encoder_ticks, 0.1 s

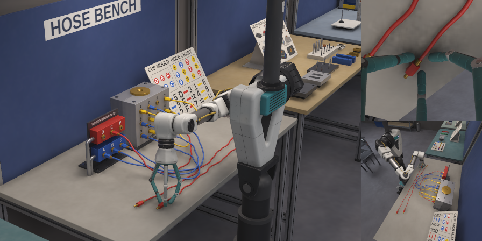R joints 57 24 -87 126 65 -84 -88, 318 102 14, -16 24 -96, -98 -13 13, 27, tips 0 -20 199, 16 9 199, -18 10 200. Torso joints 426. Base. Camera -831 1565 1159, 54 -74 -40, -80 -60 0
2694,2322,1056,3487,2791,1095,1052,27,0,-20,199,16,9,199,-18,10,200,426,0,0,2048

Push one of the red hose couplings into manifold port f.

2693,2322,1055,3485,2789,1097,1051,32,0,-22,200,19,11,200,-18,11,200,426,0,0,2048
